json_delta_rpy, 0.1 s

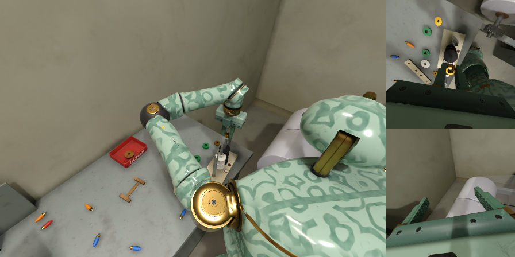R 520 -342 1007, 92 -20 -34, -21 -98 2, 110. L 448 104 1005, -1 1 -100, -60 -80 0, 21. Base. Camera -115 312 1594, 72 -8 -69, -11 -99 1

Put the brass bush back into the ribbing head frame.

{"left": {"position": {"x": 0.0, "y": 0.3, "z": -1.3}, "grip": 0.00}}
